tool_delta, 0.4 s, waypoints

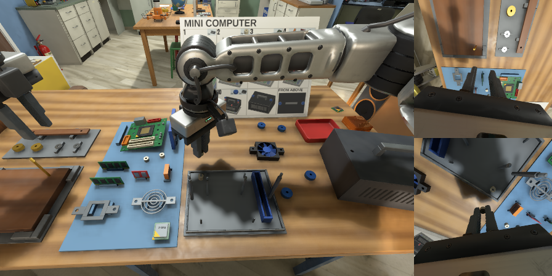R -15 315 280, 0 100 1, -69 0 -72, 12. L -334 224 258, 1 100 0, 16 0 99, 28. Base. Head -6 45. Camera 370, 0 70 71, 100 0 0

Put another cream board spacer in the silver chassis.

R585467492500501500488
